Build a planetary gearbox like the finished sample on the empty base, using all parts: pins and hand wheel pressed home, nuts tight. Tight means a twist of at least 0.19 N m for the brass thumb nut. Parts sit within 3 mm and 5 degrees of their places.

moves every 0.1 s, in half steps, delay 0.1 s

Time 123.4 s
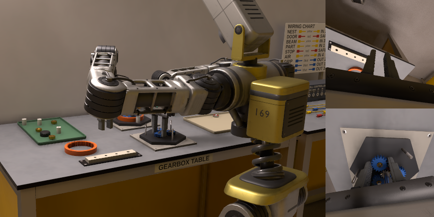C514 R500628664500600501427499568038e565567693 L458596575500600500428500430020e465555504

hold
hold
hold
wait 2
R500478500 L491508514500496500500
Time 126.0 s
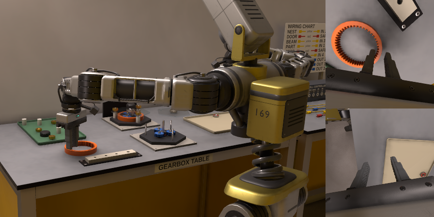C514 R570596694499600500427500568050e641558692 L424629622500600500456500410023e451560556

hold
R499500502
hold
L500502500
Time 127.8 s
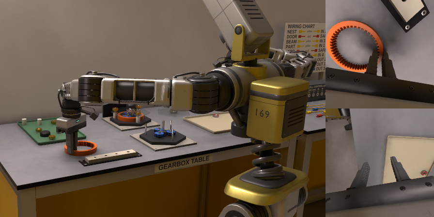C514 R571596695500600500427500568050e641558692 L423633622500600500456500410011e451563557

L504460500e498476493
Re503496499 L526444495e497466480
L552440488500502500500e498464467
Re498504499 L576444482
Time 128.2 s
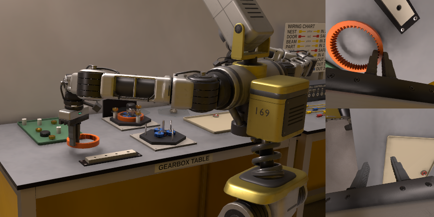C514 R571596695500600500427500568050e641558692 L429623621499600500456500410011e451556553

L592450478499504497500
L601456477
L604464476
L603466477500502500500
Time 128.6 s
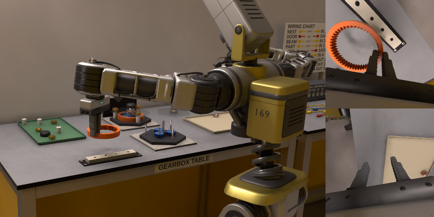C514 R571596695500600500427500568050e641558692 L450613616500600500454500411011e451552544

L603466477500504500500
L604466476
L601466477499502497500
L591472479499502497500e504476506
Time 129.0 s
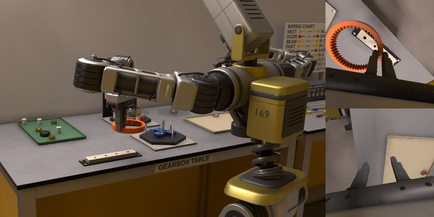C514 R571596695500600500427500568050e641558692 L472606611499600500452500412011e452548542

L577476483
L558482488501502498500
L539486494
L519494496
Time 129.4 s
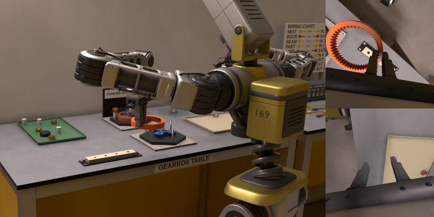C514 R571596695500600500427500568050e641558692 L484602608500600500451500413011e453545544

L507498498
hold
hold
hold
B501500506
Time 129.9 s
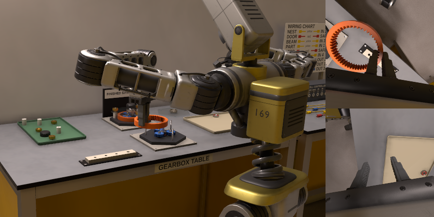C514 R571596695500600500427500568050e641558692 L485602608500600500451500413011e453545544

B503500516
B505500528
R498500499 L498500499 B507500539
R498500499 B508500549
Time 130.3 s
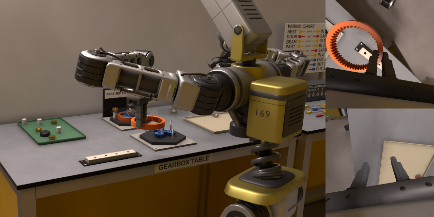C514 R561596695499600500422500562050e631558698 L482602603500600500458500409011e454545536

B510501558
R498500499 B512501566
L499500497 B513501572
B513501576
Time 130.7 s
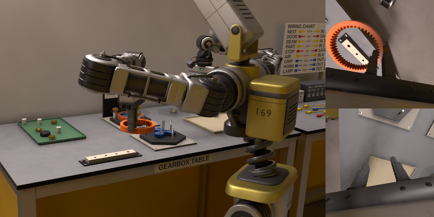C514 R538596694500600500413500548050e611558707 L476602590500600500473500404011e459545522

B513501578
B513501578
R500500500500498500500 B514501577
B513501574
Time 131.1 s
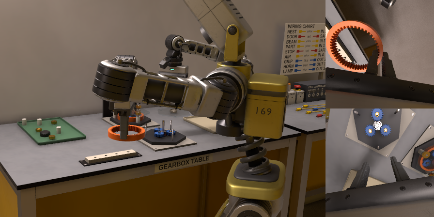C514 R508596687500600500404500527050e576558716 L472602570500600500496500400011e471545501

R500500500500500500500 B512501570
B511501563
B510500555
L499500502 B508500546
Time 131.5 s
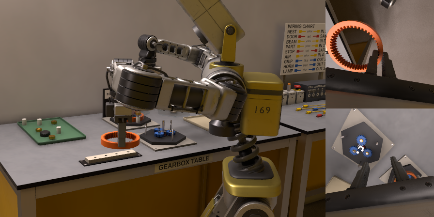C514 R481596673500600500400500504050e537558716 L472602552500600500519500402011e488545481

B506500536
B504500525
R502500501 B502500514
R503500503 L499500502 B501500502
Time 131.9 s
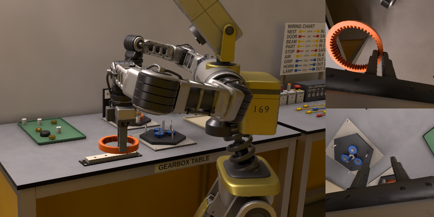C514 R473596667500600500400500496050e524558714 L473602545500600500527500404011e495545476

B502500491
B504500482
R498500499 B506500473
R500500500 L499498502 B507500464
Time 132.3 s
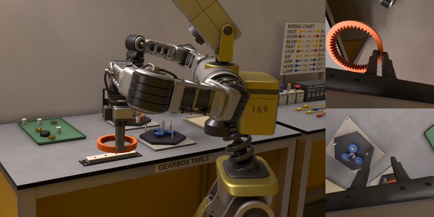C514 R475596671500600500400500501050e529558716 L469602549500600500522500402011e488545480

R502500501500502500500 B509500456
B511499449
L499500502500502500500 B512499441
R499500502 B513499435
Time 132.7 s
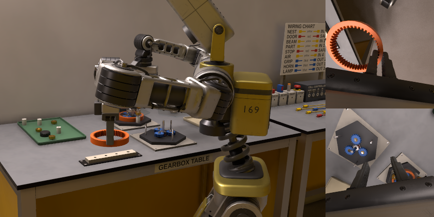C514 R485596682500600500401500517050e545558718 L460602563500600500506500400011e468545491

B514499430
B515499425
B516499422
B517499420
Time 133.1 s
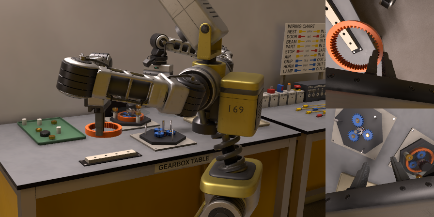C514 R501596696500600500408500538050e568558718 L451602585500600500484500401011e443545514

B517499419
B516499418
B516499419
B516499421
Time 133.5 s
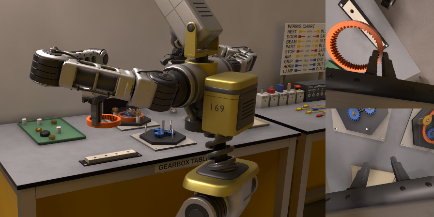C514 R523596706500600500420500560050e593558711 L447602611500600500460500408011e421545544

B516499424
B515499429
B513499434
B512499440
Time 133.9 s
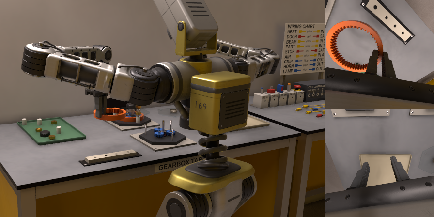C514 R543596711500600500435500576050e612558701 L448602635500600500441500419011e409545574

B511499446
B509500454
B507500463
B506500471
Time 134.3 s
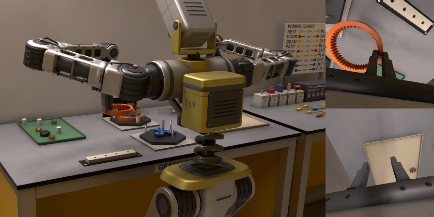C514 R557596712500600500446500584050e624558691 L452602649500600500430500428011e404545595

R498500499 B504500480
L498500499 B502500489
R498500499 B500500494
B497500487
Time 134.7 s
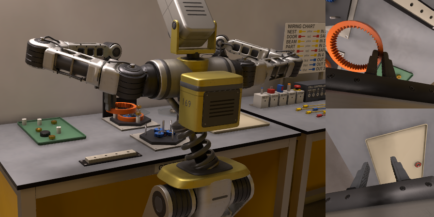C514 R560596711500600500450500586050e627558688 L453602653500600500427500431011e404545601

B494500473
B491500457
R503500499 B488500445
R503500499 L502500501 B485501436
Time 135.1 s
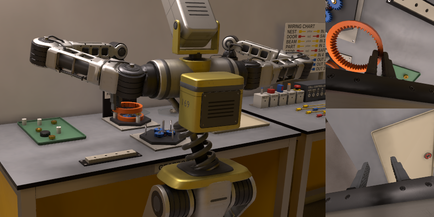C514 R575596704500600500460500592050e638558673 L462602659500600500420500440011e406545613

B484501431
B484501428
R500500500 B484501428
B485501431
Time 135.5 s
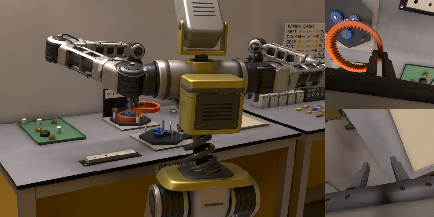C514 R599596685500600500480500598050e654558642 L479602665500600500409500458011e414545632

B486501438
B489501448
B491501460
B494500474
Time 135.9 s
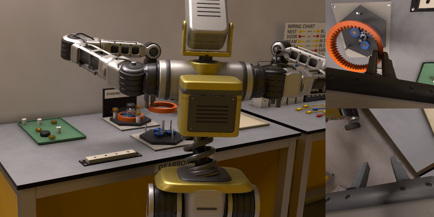C514 R613596668499600500496500600050e661559616 L492602668500600500404500474011e423545646

R499500502 B498500489
R499500504 L498498499
R497500503 L497500501500498500500
hold
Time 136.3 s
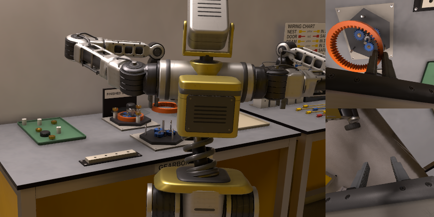C514 R615596666500600500498500600050e661558613 L493602668500600500403500475011e424545647

hold
hold
hold
L494518498
L489536496500498500500
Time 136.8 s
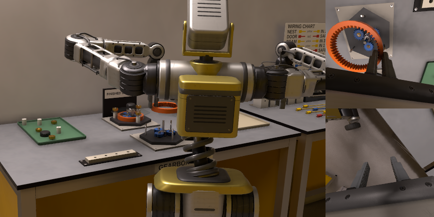C514 R614596666500600500498500600050e661558614 L493602668500600500403500475011e424545647

L491552496
L494558498500498500500
L498550499
L498534499
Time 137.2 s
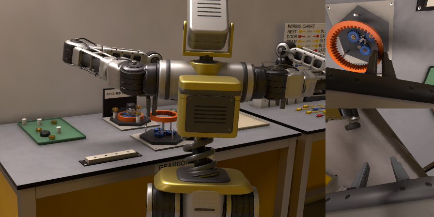C514 R614596666500600500498500600050e661558614 L491614667499600500404499473011e423551647

L500518500501498498500
L500510500
L500504500500500500500
hold
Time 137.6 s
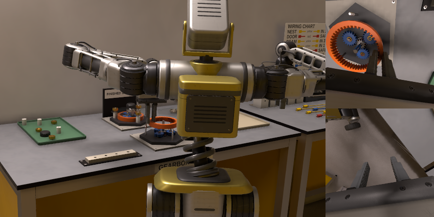C514 R614596666500600500498500600050e661558614 L491618667500600500404500472011e422552647

hold
L502506501
L501514503502502501500
L499518502
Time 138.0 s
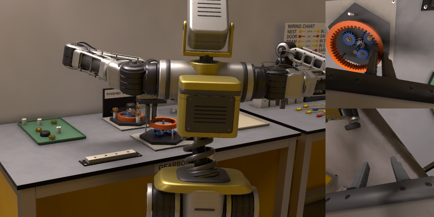C514 R614596666500600500498500600050e661558614 L491618667500600500404500473011e423553647

L500518500
L500514500
L500508500
L500504500
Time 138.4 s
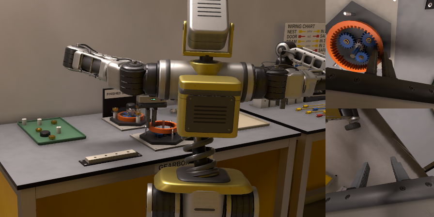C514 R614596666500600500498500600050e661558614 L491622668499600500404499474011e423554648

hold
hold
hold
L500502500
L500504500499500497500
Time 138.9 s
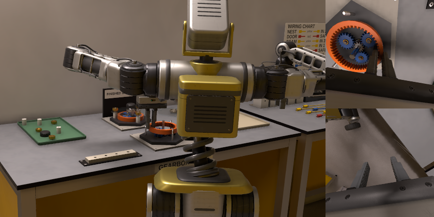C514 R614596666500600500498500600050e661558614 L491623668499600500404499474011e423555648

L500506500
L500506500
L502506501
L502506501
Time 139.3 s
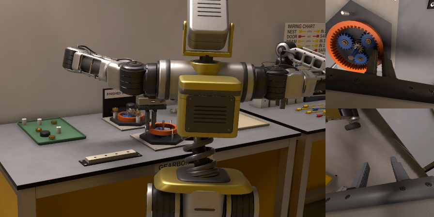C514 R614596666500600500498500600050e661558614 L491624668500600500404500474011e423556648

hold
hold
hold
L500508500
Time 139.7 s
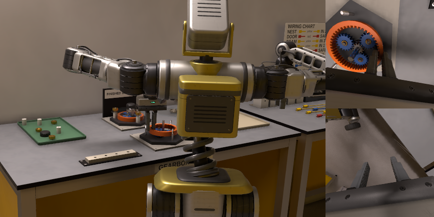C514 R614596666500600500498500600050e661558614 L491625668500600500404500474011e423556648

L500518500e505498504
L500520500e505500504
L500512500e500506500
L500506500e502504501
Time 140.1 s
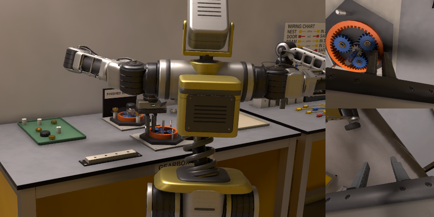C514 R615596666500600500498500600050e661559614 L491628668500600500404500474011e423556649

hold
hold
hold
hold
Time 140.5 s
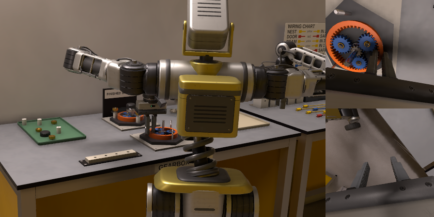C514 R614596666500600500498500600050e661558614 L491628668500600500404500474011e424556649

L498500499500500500510
L498500499500500500503
hold
hold
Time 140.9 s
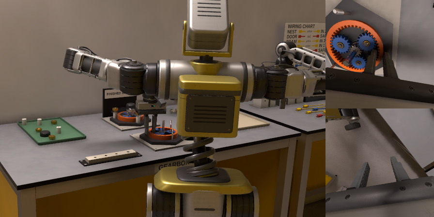C514 R614596666500600500498500600050e661558614 L491628668500600500404500474014e423556649

hold
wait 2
L500490500
L500478500
L500466500
